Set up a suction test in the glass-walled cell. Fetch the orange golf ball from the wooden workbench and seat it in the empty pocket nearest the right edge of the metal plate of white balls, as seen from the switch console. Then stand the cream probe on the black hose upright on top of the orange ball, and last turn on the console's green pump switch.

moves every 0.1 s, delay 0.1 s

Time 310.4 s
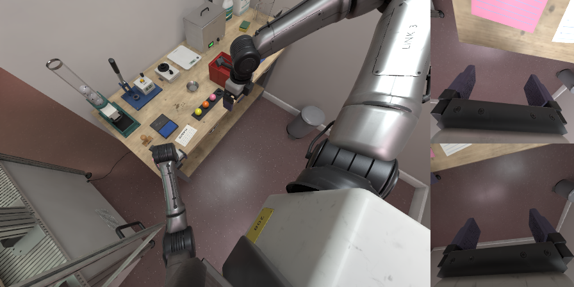C569 R520619337500600500563500578094e592532339 L452679286500600500563500578094e469651208 E449569

hold
R500500501
R501500504500502500500
R503500509501505501500
R505501515502508502500
R507501520502510503500
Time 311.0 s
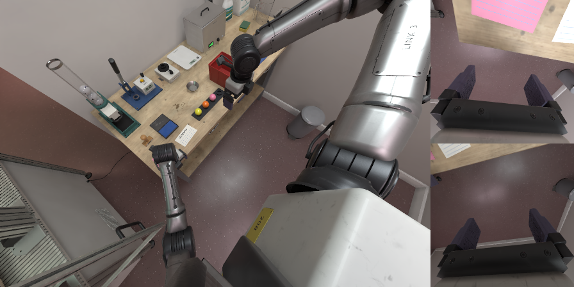C569 R521619338500600500565500576094e593533338 L452679286500600500563500578094e469651208 E449569

R510502526502513503500
R513504530502516504500
R516507534502519504500e523524497
R518511535501521505500e525529496
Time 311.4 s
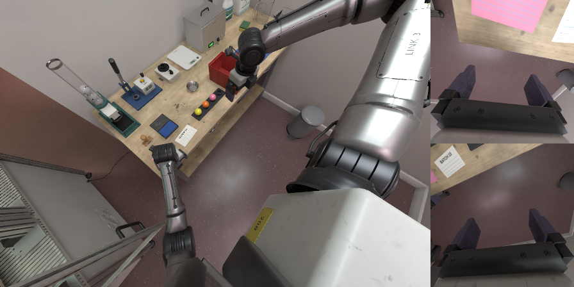C569 R525620348495600504578501563094e600538337 L452679286500600500563500578094e469651208 E449569

R519515536500522505500e524533496
R519520535500523505500e520536497
R519525533499524504500e517542498
R517531530498524503500e512544499
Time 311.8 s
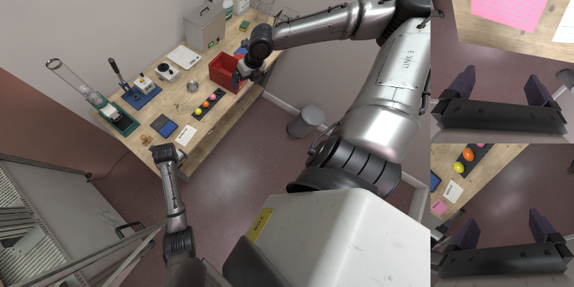C569 R532625363490599506593507536094e610551336 L452679286500600500563500578094e469651208 E449569

R513537526497523503500e507548500
R507542522496522503500e500550501
R499545518495520502500e493551503
R492548514495519501500e486550504
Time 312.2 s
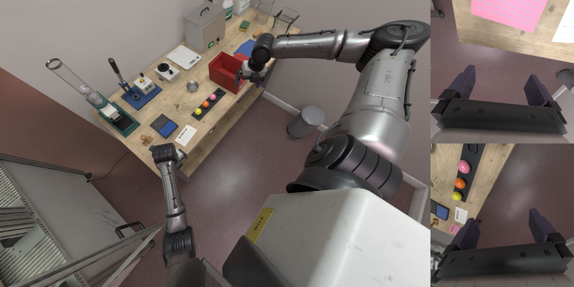C569 R538640374487599505599513503094e613570335 L453679286500600500563500578094e469651208 E449569

R483547510495517500500e478547506
R476546506495515498500e471544507
R468542504496512497500e463540509
R462537502498510497500e459534509
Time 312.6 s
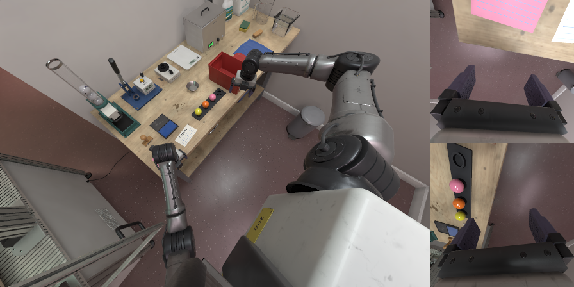C569 R532659379488599500597512478094e605590338 L453679286500600500563500578094e469651208 E449569

R459532501499508496500e456527509
R458525501500507496500e455521508
R456519501502505496500e454516508
R457513502503504495500e454510507
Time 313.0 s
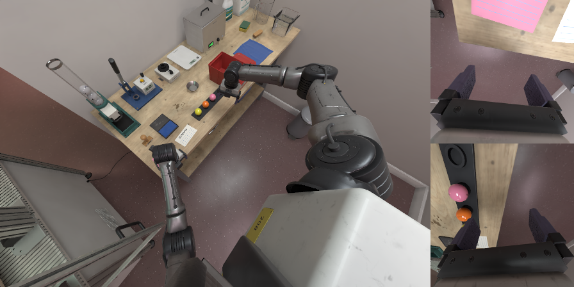C569 R516673379493600499594506466094e587602341 L452679286500600500563500578094e469651208 E449569

R459507502504503495500e455505507
R461502503505502495500e458501505
R465499503505502496500e463500503
R470497504505502497500e468498502
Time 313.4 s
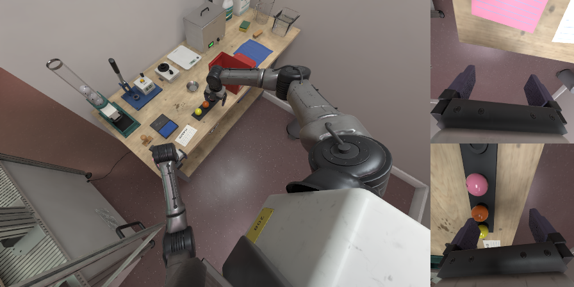C569 R499677380500600504592501461094e568605344 L452679286500600500563500578094e469651208 E449569

R475495504505501497500e473496502
R480495504505500498500e478496502
R485496502504500498500e484497501
R491497502e490498500
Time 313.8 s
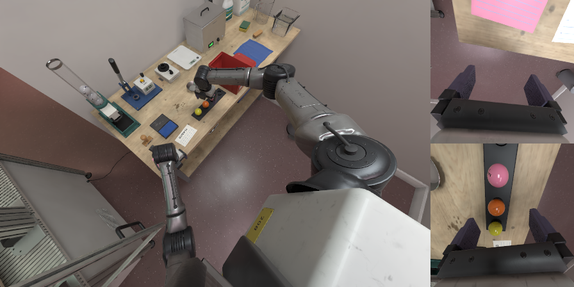C569 R488675382505599511592500460094e557604345 L452679286500600500563500578094e469651208 E449569

Re495499500
hold
hold
R500512503500501500483
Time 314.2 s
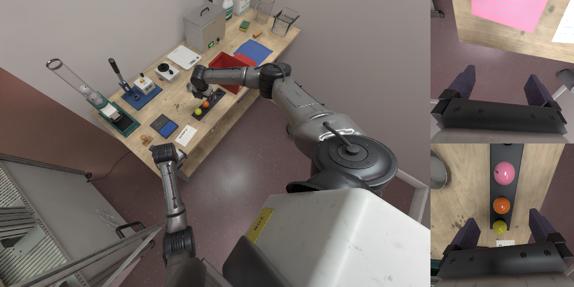C569 R485674383506599513592500460094e554603345 L452679286500600500563500578094e469651208 E449569

R501524506500501500468
R501533507
R502532507501500500464
R501527506
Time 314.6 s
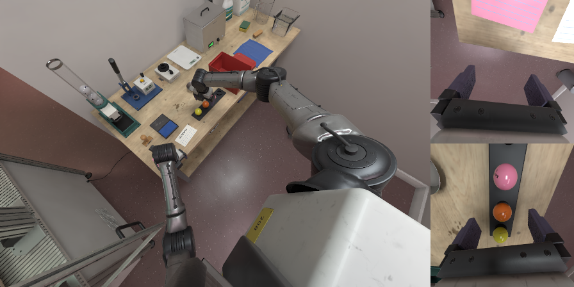C569 R486682385506599512591500459086e550607343 L452679286500600500563500578094e469651208 E449569

R501519504
R500510502
hold
hold
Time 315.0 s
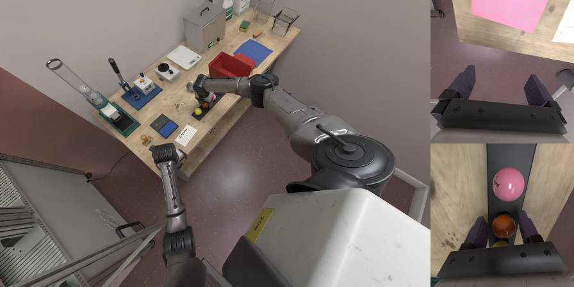C569 R486691386506599513591500459058e546611341 L452679286500600500563500578094e469651208 E449569

R500500500500500500460
R500500500500500500460
R500500500500500500460
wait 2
R500500500500500500460
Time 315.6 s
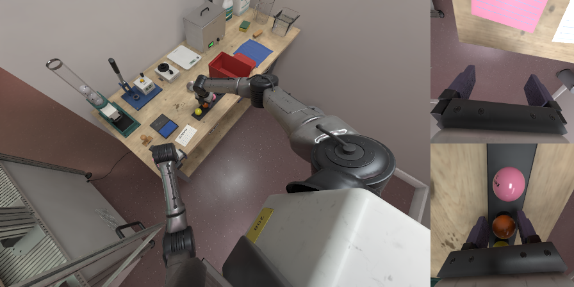C569 R486691386506599513591500459049e546611340 L452679286500600500563500578094e469651208 E449569

R500500500500500500460
R500500500500500500490
R500500500500500500490
R500500500500500500490
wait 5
R500487500
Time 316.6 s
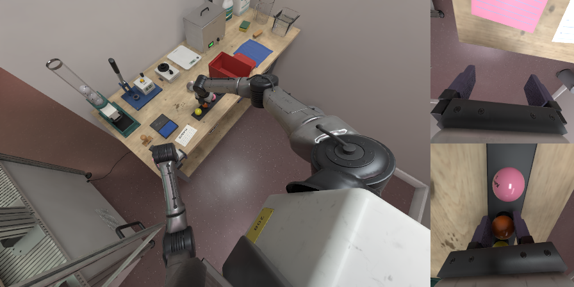C569 R486691386506599513591500459040e546611340 L452679286500600500563500578094e469651208 E449569

R500473500
R500459501e517479511
R502452500e518475513
R506448496e524474512
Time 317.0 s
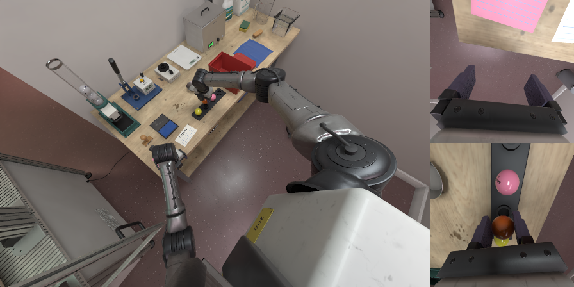C569 R486679386506599514591500459040e550607343 L452679286500600500563500578094e469651208 E449569

R511449492499499500500e529476510
R519452487500498500500e535477508
R525456483500496500500e539477506
R530461479501496499500
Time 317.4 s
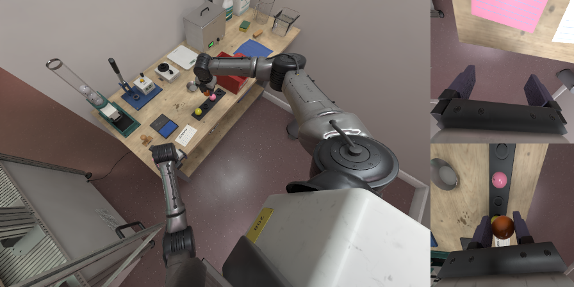C569 R492658382505599514592501461040e562597348 L452679286500600500563500578094e469651208 E449569

R533464477500496499500
R534465476500496499500
R534464476500496499500
R534464476501495499500
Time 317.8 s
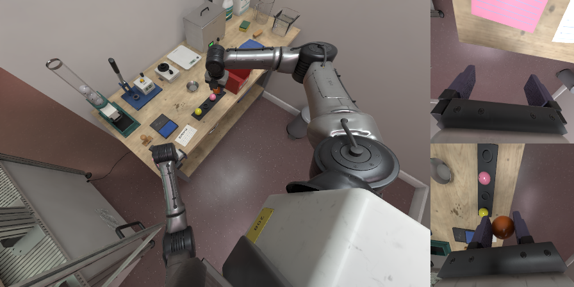C569 R505643373505599516594501467040e580588348 L452679286500600500563500578094e469651208 E449569

R534465476501495500500
R533465476500496500500
R534464476500496499500
R533464476501496499500
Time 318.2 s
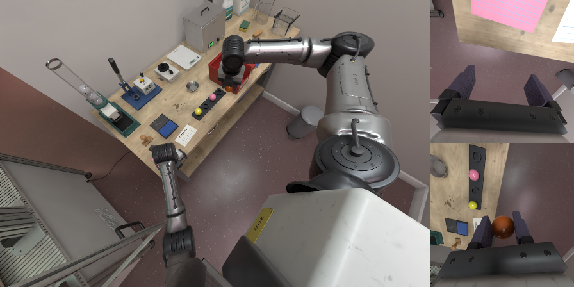C569 R519629363504598518596501473040e596579344 L452679286500600500563500578094e469651208 E449569

R534465477501496499500
R532466477500496499500
R530468479500496499500
R526473481500497500500
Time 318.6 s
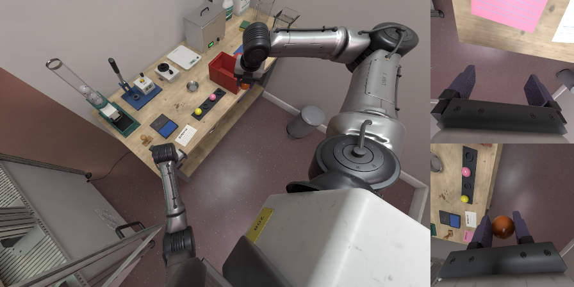C569 R532614353504598520598500478040e610570337 L452679286500600500563500578094e469651208 E449569

R521478485500497500500
R512487492
hold
R500500500
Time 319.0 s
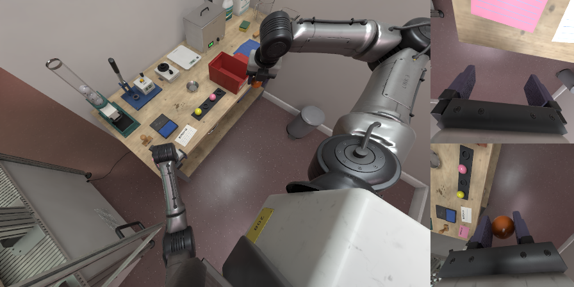C569 R539607348503598520598500482040e619565331 L453679286500600500563500578094e469651208 E449569

hold
E498499
E481487
E451468
E420448
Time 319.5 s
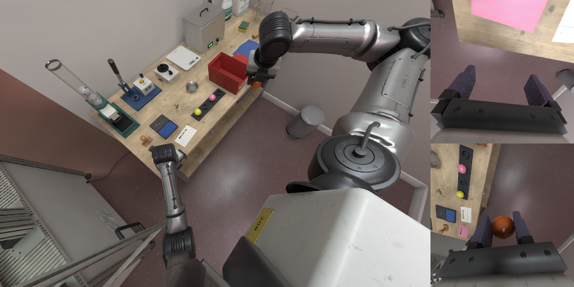C568 R537607349503598520599500483040e617565333 L452679285500600500562500579094e470651208 E448568

E401436
E405438
E430454
hold
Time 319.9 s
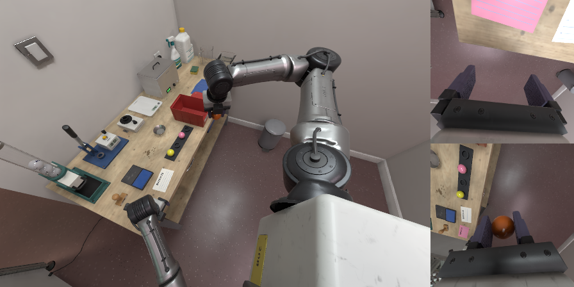C555 R495612351496598520598500518040e575570364 L436684262500600500531500595094e479656196 E428555

hold
hold
hold
hold
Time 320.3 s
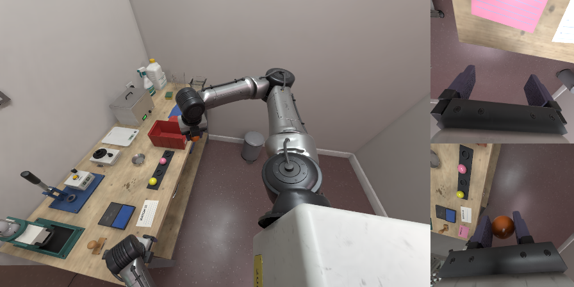C550 R478614349493598519595500531040e556572372 L432686252500600500518500598094e484658192 E420550

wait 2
Le495499496
Le489498490
Le485497487
hold
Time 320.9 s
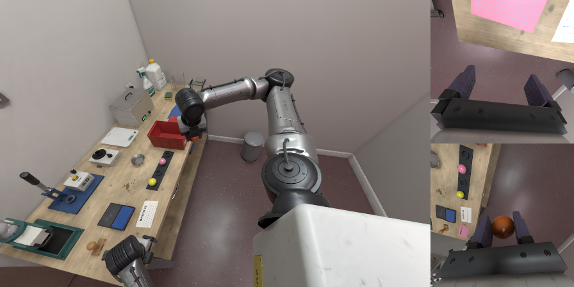C550 R478614349493598519595500531040e556572372 L432686252500600500518500598094e482658190 E420550

hold
hold
hold
B500500497
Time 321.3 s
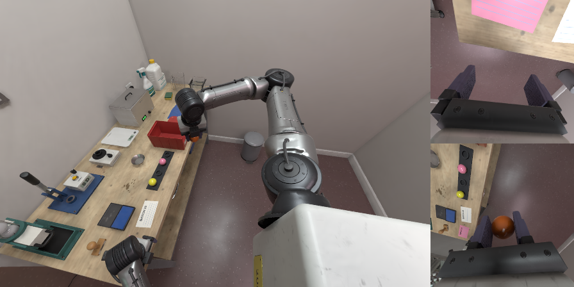C550 R478614349493598519595500531040e556572372 L432686252500600500518500598094e480657188 E420550

B500500493
B500500489
B500500484
B500500480
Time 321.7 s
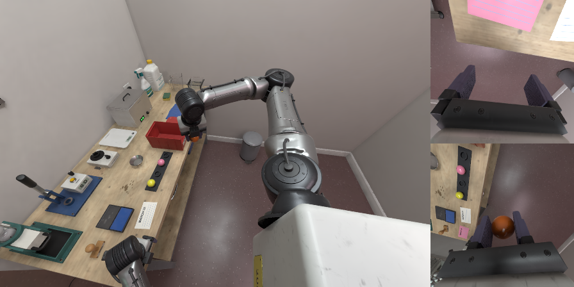C550 R478614349493598519595500531040e557572372 L432686252500600500518500598094e479657189 E420550

B500500475
B500500471
B500500466
B500500463
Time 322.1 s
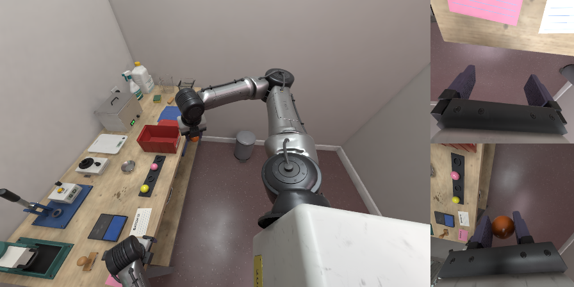C550 R478614349493598519595500531040e556572372 L432686252500600500518500598094e480657189 E420550

B500500458
B500500455
B500500451
B500500447
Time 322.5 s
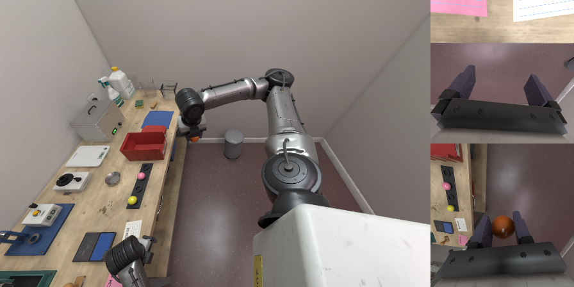C550 R478614349493598519595500531040e556572372 L432686252500600500518500598094e480657189 E420550

B500500443
B500500439
B500500436
B500500434
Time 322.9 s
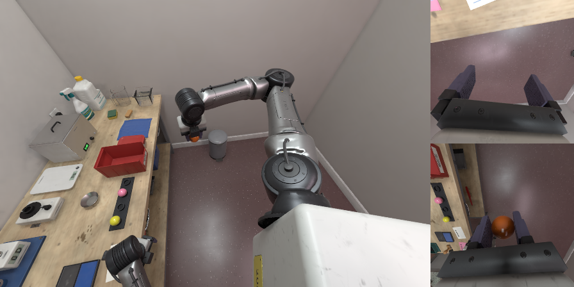C550 R478614349493598519595500531040e556572372 L432686252500600500518500598094e480657189 E420550

B500500430
B500500427
B500500425
B500500423
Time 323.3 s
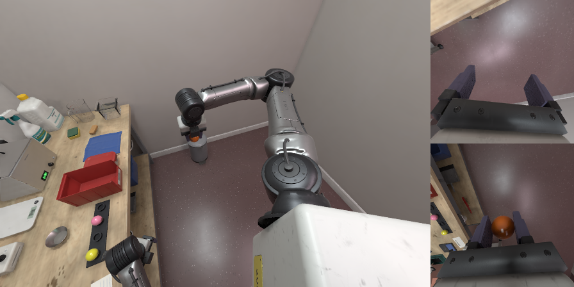C550 R478614349493598519595500531040e556572372 L432686252500600500518500598094e480657189 E420550

B500500420
B500500417
B500500415
B500500414
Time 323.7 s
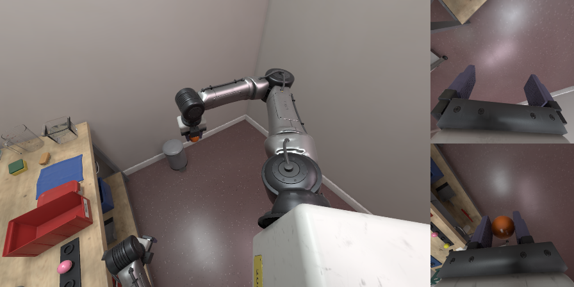C550 R478614349493598519595500531040e556572372 L432686252500600500518500598094e480657189 E420550

B500500412
B500500411
B500500410
B500500410
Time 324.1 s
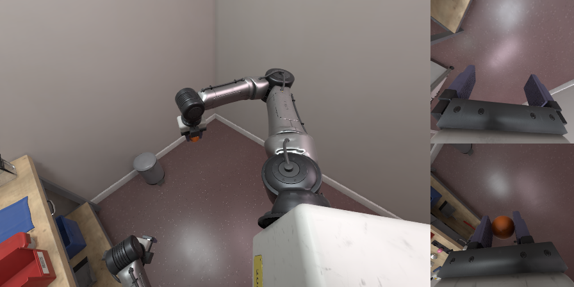C550 R478614349493598519595501531040e556572372 L432686252500600500518500598094e480657189 E420550

B500500409
B500500408
B500500407
B500500407
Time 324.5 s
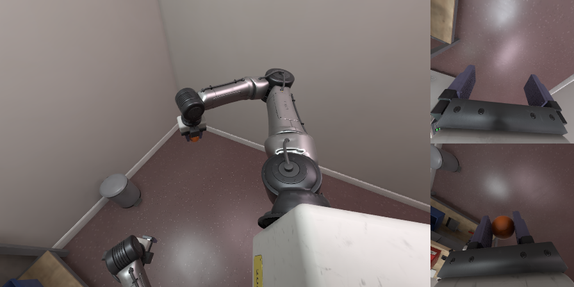C550 R478614349493598519595501531040e561572371 L432686252500600500518500598094e479657191 E420550

B500500408
B500500408
B500500408
B500500410
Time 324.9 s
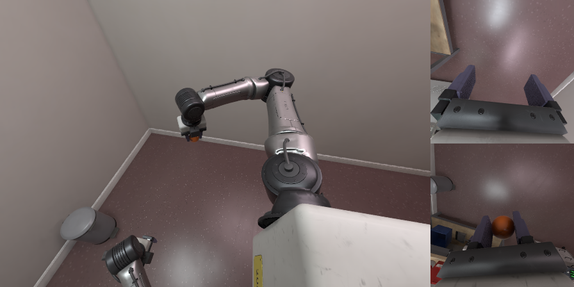C550 R478614349493598519595501531040e556572372 L432686252500600500518500598094e480657189 E420550

B500500411
B500500412
B500500413
B500500415
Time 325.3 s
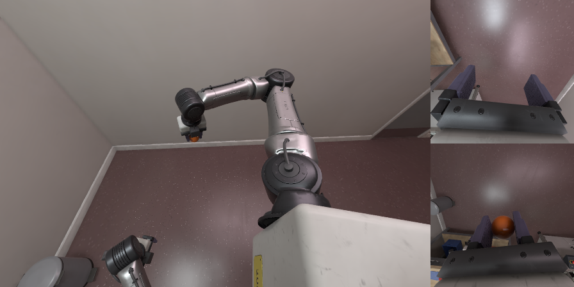C550 R478614349493598519595501531040e556572372 L432686252500600500518500598094e480657189 E420550

B500500417
B500500419
B500500421
B500500424
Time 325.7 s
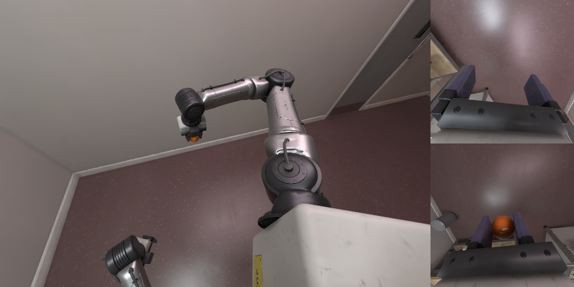C550 R478614349493598519595501531040e556572372 L432686252500600500518500598094e480657189 E420550

B500500427
B500500429
B500500432
B500500436
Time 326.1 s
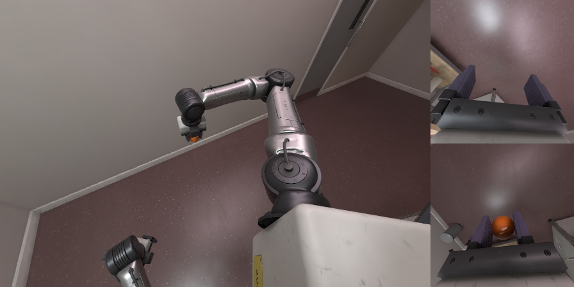C550 R478614349493598519595500531040e556572372 L432686252500600500518500598094e480657189 E420550

B500500439
B500500442
B500500446
B500500450
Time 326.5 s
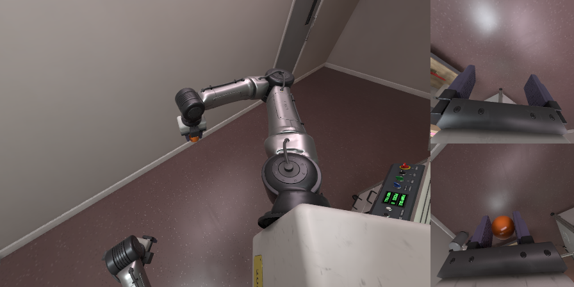C550 R478614349493598519595500531040e556572372 L432686252500600500518500598094e480657189 E420550

B500500453
B500500457
B500500462
B500500466
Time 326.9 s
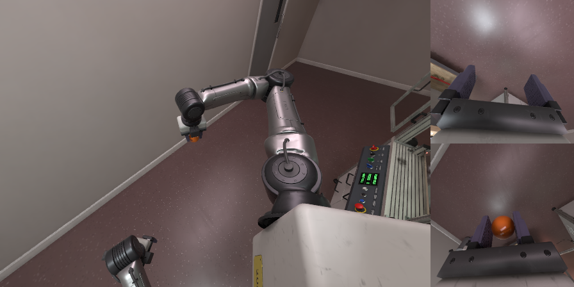C550 R478614349493598519595500531040e556572372 L432686252500600500518500598094e480657189 E420550

B500500470
B500500474
B500500479
B500500483
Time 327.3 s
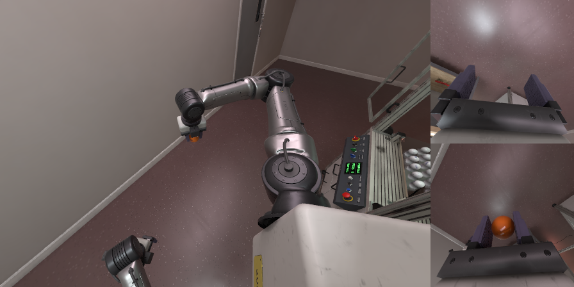C550 R478614349493598519595500531040e556572372 L432686252500600500518500598094e480657189 E420550

B500500487
B500500492
hold
hold
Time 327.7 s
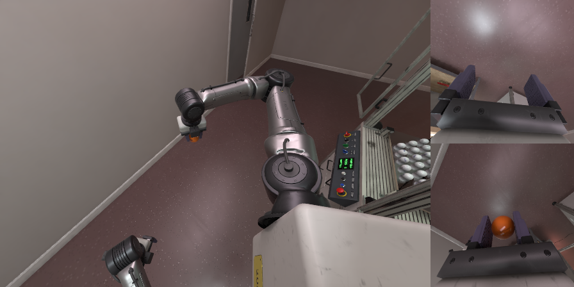C550 R478614349493598519595500531040e556572372 L432686252500600500518500598094e480657189 E420550

hold
hold
hold
B500499499
B499498496
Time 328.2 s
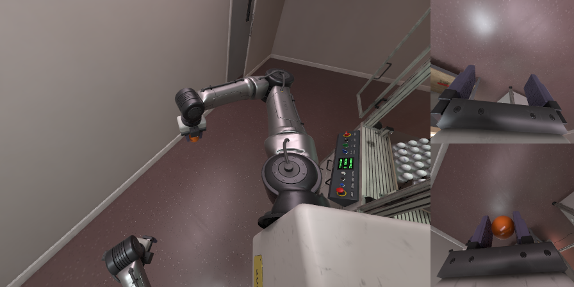C550 R478614349493598519595500531040e556572372 L432686252500600500518500598094e480657189 E420550

B498497492
B498495488
B498494485
B497492482
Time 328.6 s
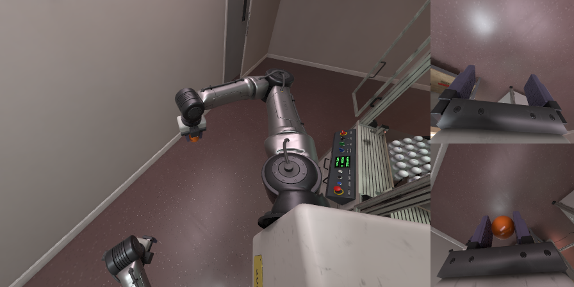C550 R478614349493598519595500531040e555572372 L432686252500600500518500598094e480657188 E420550

B496490478
B495488475
B495486471
B494484468
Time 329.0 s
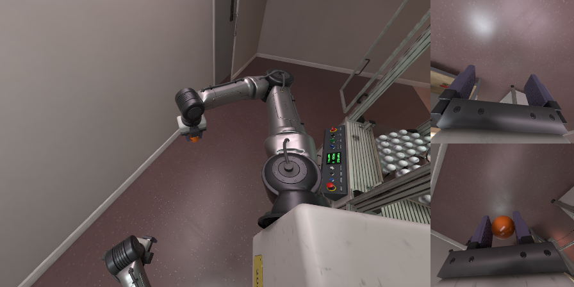C550 R478614349493598519595500531040e554572371 L432686252500600500518500598094e480657187 E420550

B494481465
B494478462
B494476459
B493473456
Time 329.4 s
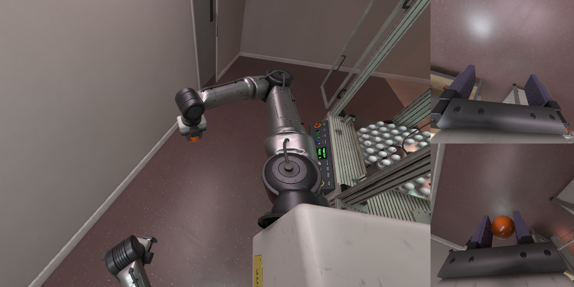C550 R478614349493598519595500531040e553572371 L432686252500600500518500598094e480657186 E420550

B493470454
B494466451
B495462448
B496459445
